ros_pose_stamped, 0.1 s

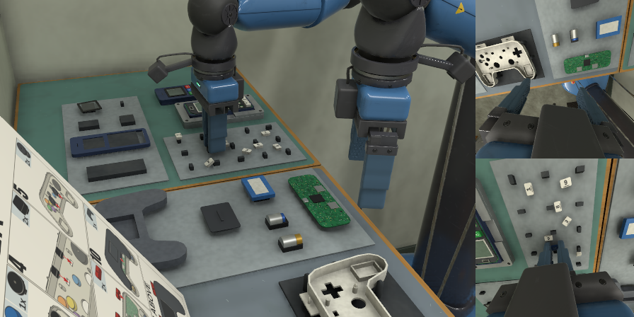R 486 -192 17, 0 0 -100, 32 95 0, 14. L 494 116 110, 0 0 -100, -71 -71 0, 94. Camera 959 420 448, -56 -65 -51, -76 65 1
right_pose: {position: {x: 0.4859, y: -0.1921, z: 0.0169}, orientation: {x: 0.162, y: 0.987, z: -0.002, w: 0.000}}
right_gripper: {position: 0.0144}
left_pose: {position: {x: 0.4944, y: 0.1160, z: 0.1103}, orientation: {x: 0.924, y: -0.382, z: -0.002, w: 0.000}}
left_gripper: {position: 0.0940}

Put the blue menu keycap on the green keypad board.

right_pose: {position: {x: 0.4854, y: -0.1913, z: 0.0260}, orientation: {x: 0.171, y: 0.985, z: -0.002, w: 0.000}}
right_gripper: {position: 0.0111}
left_pose: {position: {x: 0.4945, y: 0.1160, z: 0.1103}, orientation: {x: 0.924, y: -0.382, z: -0.002, w: 0.000}}
